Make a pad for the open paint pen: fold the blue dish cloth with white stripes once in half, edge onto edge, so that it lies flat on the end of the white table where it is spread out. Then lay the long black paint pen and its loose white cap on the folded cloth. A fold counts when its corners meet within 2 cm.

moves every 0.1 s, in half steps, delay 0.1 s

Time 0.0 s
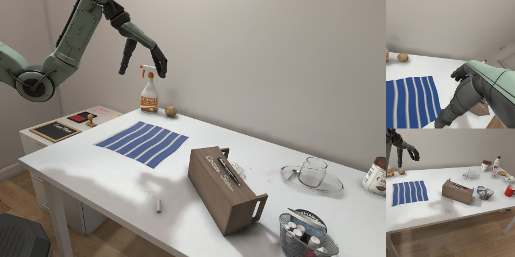C526 R459545452500600500594500533115t519487648i527625649m505626650r484626645e385558421

hold
Rm500498500
Ri497500500m500477498r500488501
Ri495500500m501448482r500451492
Ri493500499m502436455r502430465
Rm502455450r503442438
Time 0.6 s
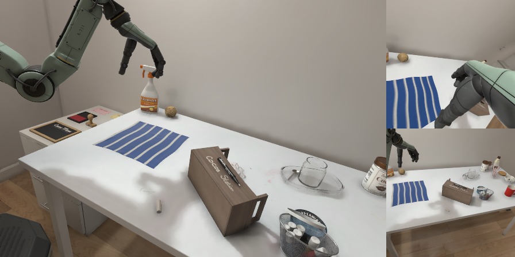C526 R459545452500600500594500533098t519487648i523624649m506584639r483590642e385558421

R500500500m502481466r503474446
Rm501496487
Rm500499493r500500492
Ri500501500m500500494
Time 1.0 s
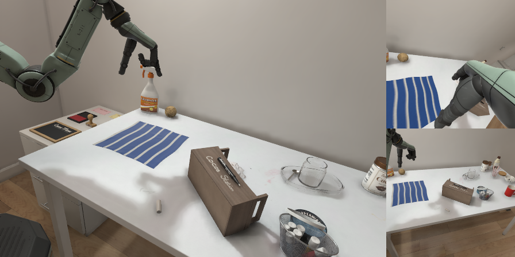C526 R459545452500600500594500533081t520487647i520621650m508553595r486548581e385558421

R498506512500496500500t500503501i500497500
R495514533500488500500t500507501i500493500
R495524554500478500500t500510501i500491500
R493530568500472500500t500511500i500491500
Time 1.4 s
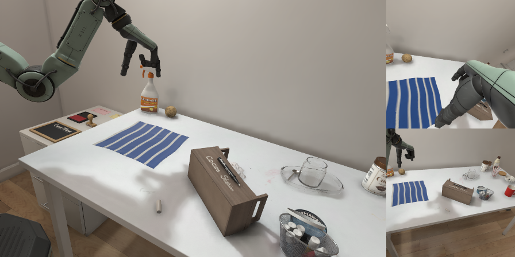C526 R459547457500600500592500539072t520492649i520615650m508552590r486548580e384558422

R492536574500470500500t500510500i500490500
R491538577500468500500t500510500i500490498
R491542577502468500500t500510500i500490492
R492544574502468500500t500510495i501490486
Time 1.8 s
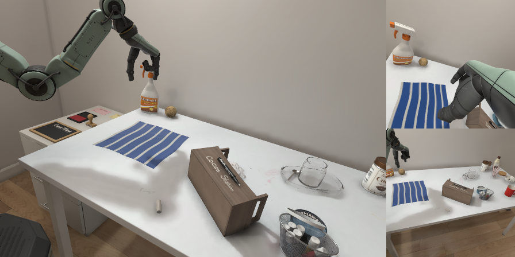C526 R457555473500600499580501560052t520506649i520601649m508552590r486548580e381559427

R492548572502468500500t501511488i502491484
R492550570502470500500t501509484i501496492
R492556570502472500500t501505489i501497495
R492560570502474500500t501505491
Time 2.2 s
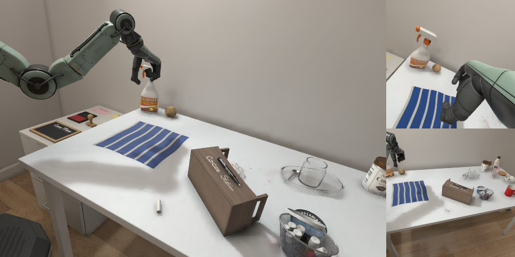C526 R455566489499600499564501577033t521520635i522591633m508552590r486548580e379559431

R493562566502478500500t500502499i500498499r500500499
R494560560502480498500t500505499i500496499m500500497r500500497
R494554550502482498500t500501498i500500499m501500500r500500499
R495548541502484500500t500503497i500498499m500499500
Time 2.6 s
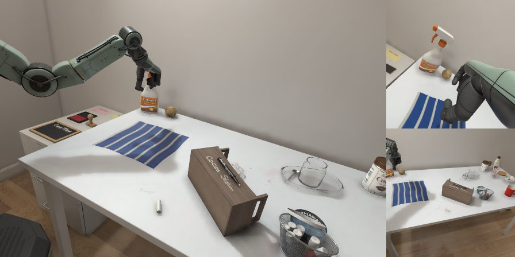C526 R454580504500600499550501587027t521524631i522587631m508553588r487548578e377559435

R497540533502488500500t501499498i500502500m500500502r500500502
R498532525502490498500r500500501
R498520514t500499500
R499506504502498500500
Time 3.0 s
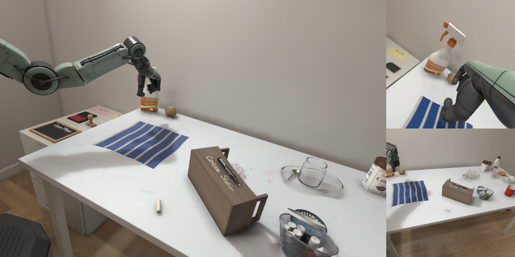C526 R453588510500600499542501591028t522524629i522588630m508552590r487548580e377558437

R500500500
hold
hold
R500504500
R500516500e500516500
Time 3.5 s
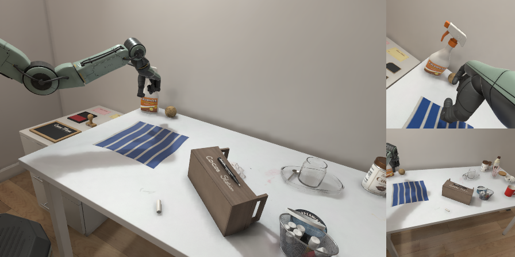C526 R453588511500600500541500591028t522524629i522589630m508552590r487548580e376558437

R500532500e500534500
R500544500e500544500
R502552500e498546498
R500550500e498544498
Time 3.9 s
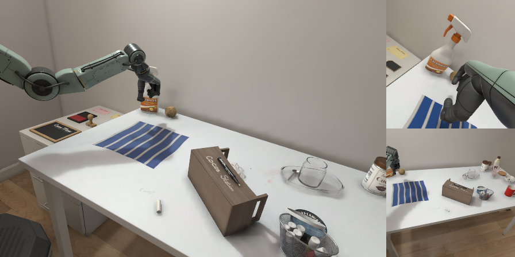C526 R453595511500600500541500591028t522524629i522589630m508552590r487548580e376564437

R500540498e498542500
R500538500e500540500
R500540500e500540500
R500540500e500540500
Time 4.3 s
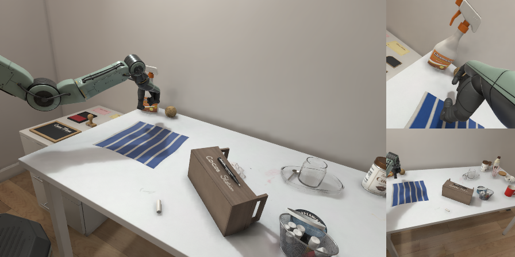C526 R453605511500600500541500591028t522524629i522589630m508552590r487548580e376574437

R500538500e500540500
R500532500e500538502
R500520500e502532502
hold
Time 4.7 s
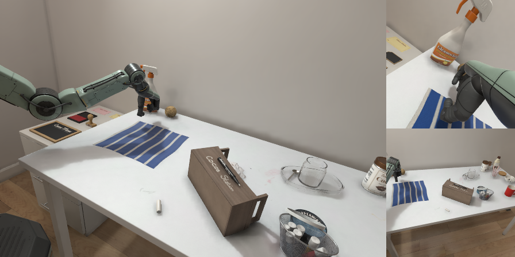C526 R453614511500600500541500591028t522524629i522589630m508552590r487548580e376583437

hold
hold
hold
hold
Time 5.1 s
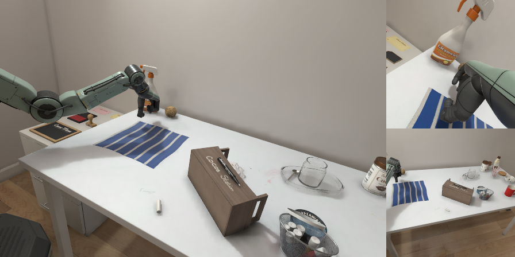C526 R453614511500600500541500591028t522524629i522589630m508552590r487548580e377585437

R497516494
R496532487
R498536486
R498534490
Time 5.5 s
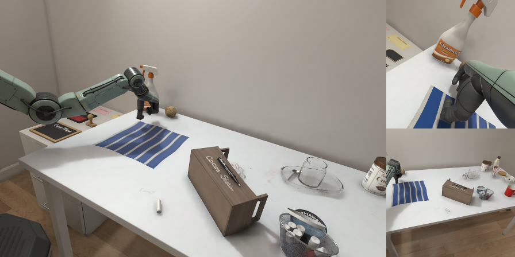C526 R453618509500600500541500591028t522524629i522589630m508552590r487548580e375586436

R497528496
R498520500
R498510500
hold
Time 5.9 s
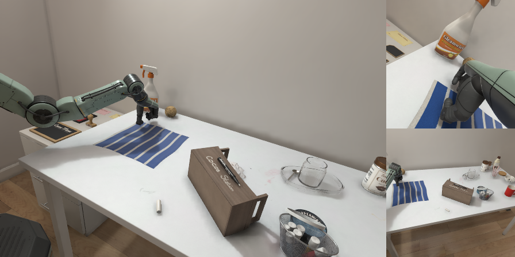C526 R452624508500600500541500591028t522524629i522589630m508552590r487548580e374589435

hold
R500502500
R500506500
R500510500
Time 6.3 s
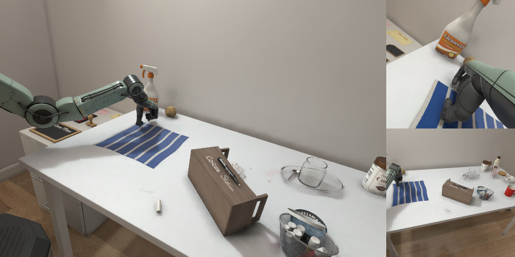C526 R452624508500600500541500591028t522524629i522589630m508552590r487548580e374589435

R500510500
R500510500
R500512500
R500512500
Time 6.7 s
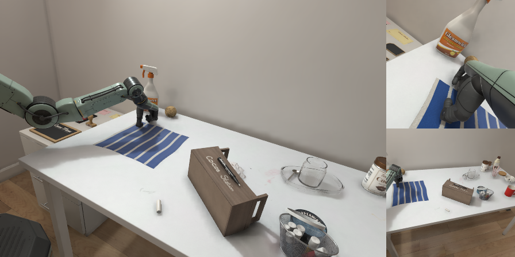C526 R452627508500600500541500591028t522524629i522589630m508552590r487548580e373589434

R500510500
R500514498
R500500500
hold
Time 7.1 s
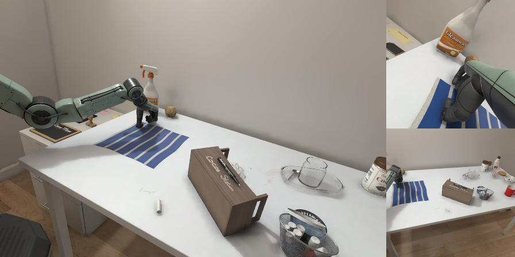C526 R452628508500600501541499591027t522524628i522589629m508552590r487548580e373589434

hold
hold
hold
Ri499500501
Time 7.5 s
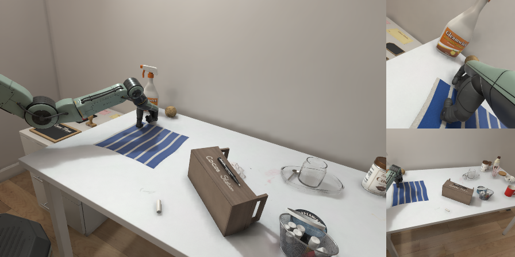C526 R452627508500600500541500591028t522524629i522589630m508552590r487548580e373589434

R500502498t501502500i500499501
R499502496t500502500i500499500m500500499
R499504494t500504499i500496499m500500497r500500498
R497504492t500506499i501494499m500499496r500500496
R497504492m500500496
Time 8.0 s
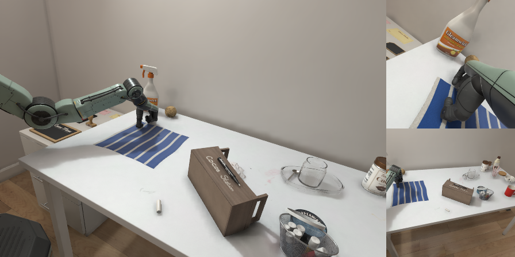C526 R452628508500600500541500591023t522527628i522586629m508553588r487548579e373590434

R497502494t501505499i501495499m500500496r500500496
R497502494t501505499i501495499m500500496r500500497
R497504494t500505499m500500496r500500497
R497504494t500504500i500496500m500500496r500501497
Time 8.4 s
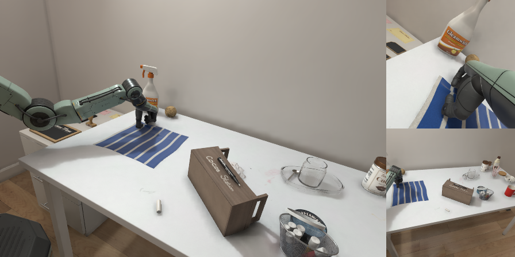C526 R451628506500600500541500591013t523534627i524579628m508552583r487548574e372591433

R497506494t500504500i500496500m500500496r500501497
R499508494t500503500i500496500m500500496r500501497
R499508494t500503500i500496500m500501497r500501497
R497508492t500503500i500497500
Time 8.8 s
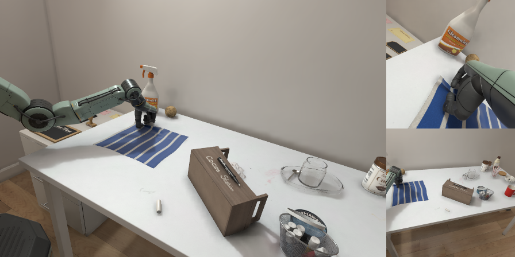C526 R451628505500600500541500591005t523539626i524575628m508552577r486550570e372592432

R497508492t500503500i500497500m500501499r500501498
R497506492t500503500i500497500m500501499r500502499
R497506492t500503500i500497500
R499506492t500503500i500497500
